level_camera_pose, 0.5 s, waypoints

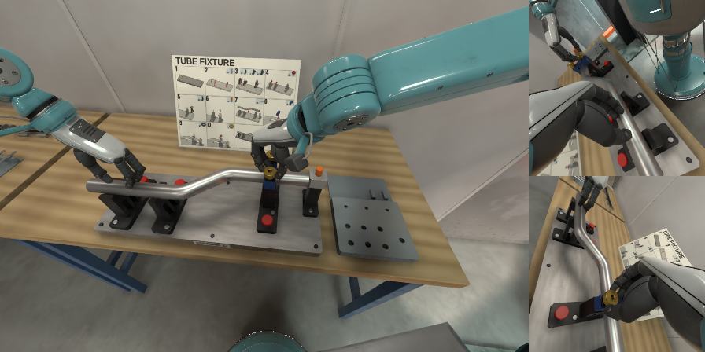R 13 311 296, 1 100 1, -71 0 70, 23, tips 12 27 124, 21 67 126, 4 63 124. L -316 328 284, -17 99 1, -99 -17 2, 30, tips 15 -24 125, 24 -69 126, 6 -70 125. Base. Camera 1338, 0 74 67, 100 0 0
R503578324501600501429500570023t500500500i500500500m500500500 L421582321483599501401483502030t500500500i500500500m500500500 B500500500

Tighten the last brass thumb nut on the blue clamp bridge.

R503578324501600501400501498033t503496500i500505499m500507501 L421583321482598501402482502032i500496501
